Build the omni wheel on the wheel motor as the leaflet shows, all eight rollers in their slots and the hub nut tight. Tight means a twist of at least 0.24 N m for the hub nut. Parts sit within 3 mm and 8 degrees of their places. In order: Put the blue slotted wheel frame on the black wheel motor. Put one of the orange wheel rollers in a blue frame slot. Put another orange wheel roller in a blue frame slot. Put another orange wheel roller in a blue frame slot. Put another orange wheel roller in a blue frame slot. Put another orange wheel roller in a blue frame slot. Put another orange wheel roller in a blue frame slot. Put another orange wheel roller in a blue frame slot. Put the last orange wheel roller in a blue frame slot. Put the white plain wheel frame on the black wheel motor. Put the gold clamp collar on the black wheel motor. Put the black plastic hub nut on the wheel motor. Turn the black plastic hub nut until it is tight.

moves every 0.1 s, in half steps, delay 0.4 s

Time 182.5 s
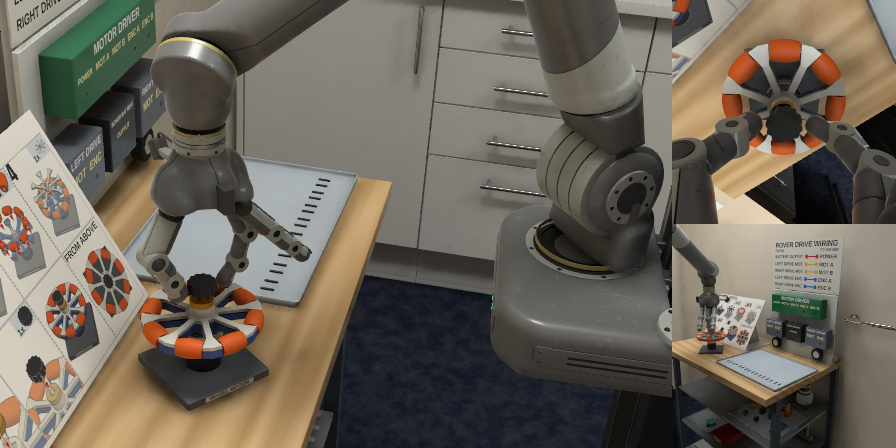C530 R468673515500600500581500559042t500466676i530625657m500532678r470625657e552552521

R518436518
R520436522
R520442522
R515458517
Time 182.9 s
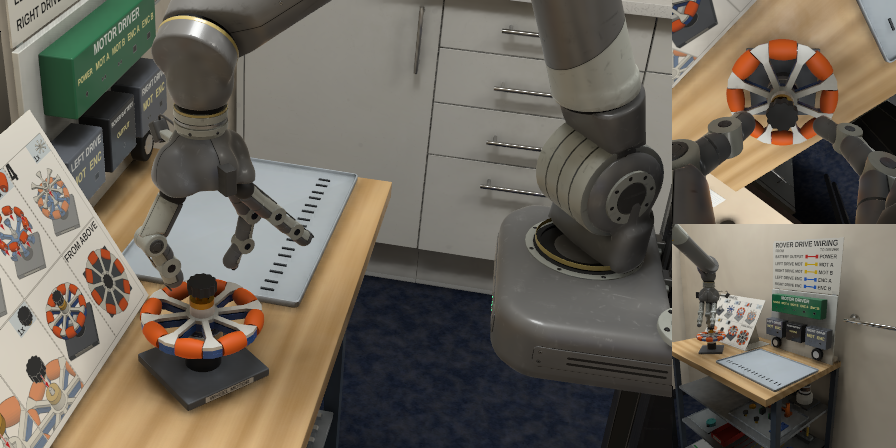C530 R468666515500600500581500559057t500459676i530625657m500540678r470625657e555550523

R510474511
R504488503
hold
hold
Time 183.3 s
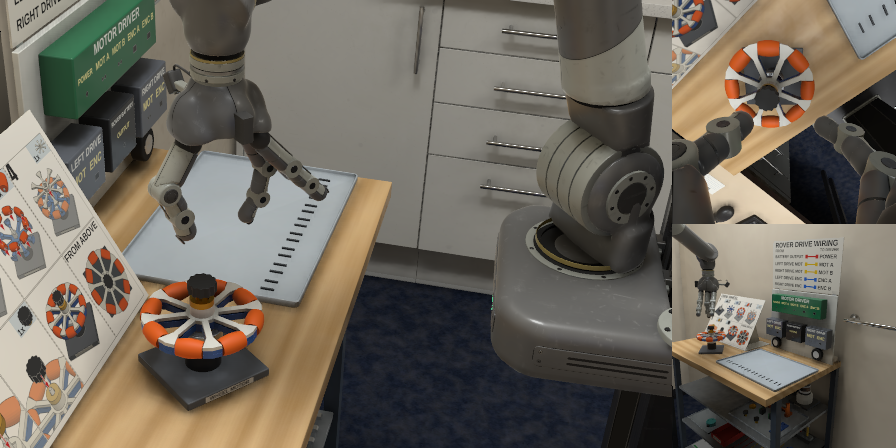C530 R473652520500600499581501559059t500458676i530625657m500541678r470625657e565547527

hold
hold
hold
hold
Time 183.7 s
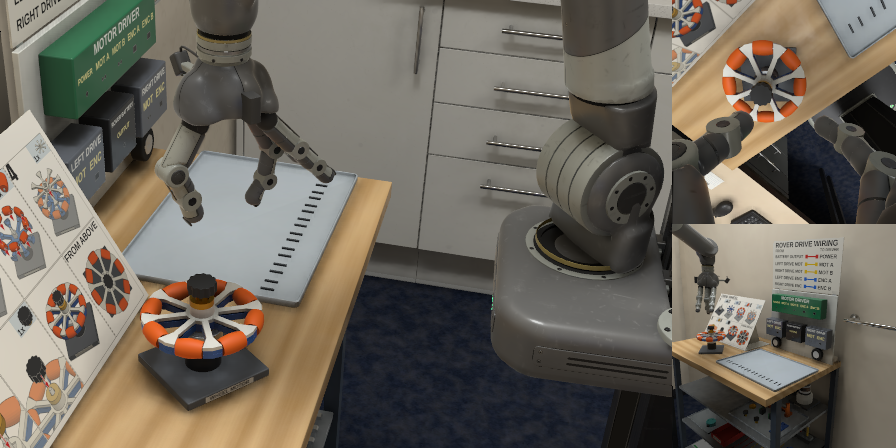C530 R474649521500600500581500559059t500458676i530625657m500541678r470625657e567547528

hold
hold
hold
hold
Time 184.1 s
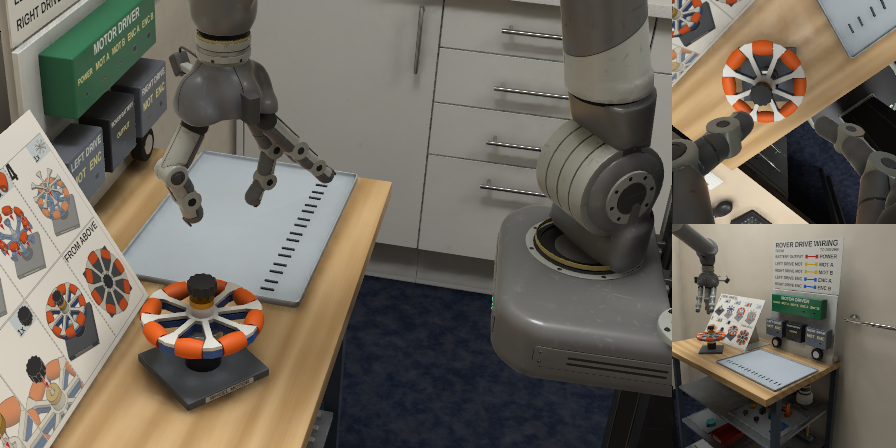C530 R474649521500600500581500559059t500458676i530625657m500541678r470625657e567547528

hold
hold
hold
hold
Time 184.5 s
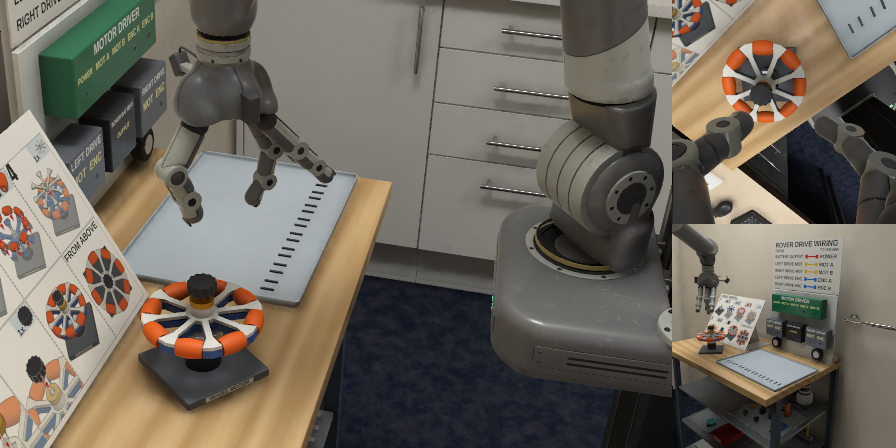C530 R474649521500600500581500559059t500458676i530625657m500541678r470625657e567547528

done
